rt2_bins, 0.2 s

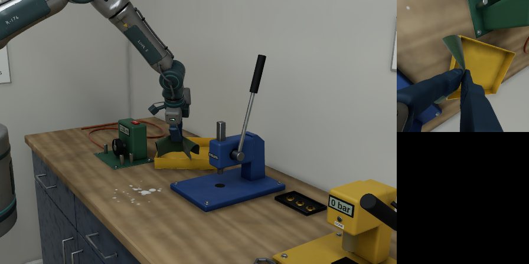R 709 -14 994, 24 30 -92, 59 71 38, 2. Camera -44 -1303 1439, 52 81 -27, 84 -54 0

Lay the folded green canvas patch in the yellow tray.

0 155 154 127 133 125 132 255
